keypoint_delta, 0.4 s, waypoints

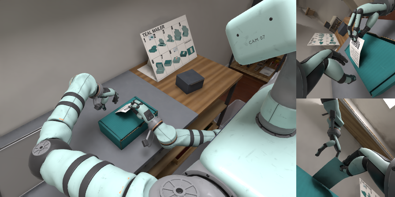R -74 583 568, -69 32 65, -21 -95 24, 0, tips 12 35 103, 18 41 105, 3 43 104. L -169 587 585, -10 99 9, -67 0 -74, 44, tips 13 -12 105, 17 -68 106, 4 -68 105. Base. Camera 1575, 0 68 73, 100 0 0

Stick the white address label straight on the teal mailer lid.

R506510496497501498497501498t503521490i498483490m501492495 L499500500504500503499500496t500500500i500500500m500500500 B501500500
